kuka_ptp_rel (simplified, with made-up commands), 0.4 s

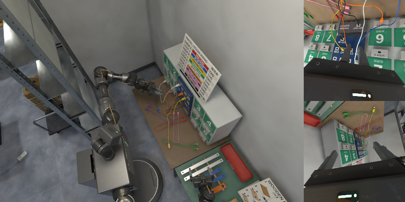R joints 79 56 -81 109 -41 16 71, 540 -172 319, 18 80 -57, -98 22 0, 110. L joints 60 97 -76 121 -27 -10 91, 469 508 281, 71 -19 -68, 27 96 1, 22. Torso joints 841. Base. Camera 308 -339 1643, 5 50 -86, 96 -26 -10

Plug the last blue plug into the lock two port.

R: PTP_REL {A1 -0.02, A2 0.04, A3 -0.01, A4 -0.04, A5 0.02, A6 0.06, A7 -0.05}
L: PTP_REL {A1 -4.67, A2 -1.21, A3 -4.51, A4 -7.69, A5 4.64, A6 14.74, A7 -16.52}
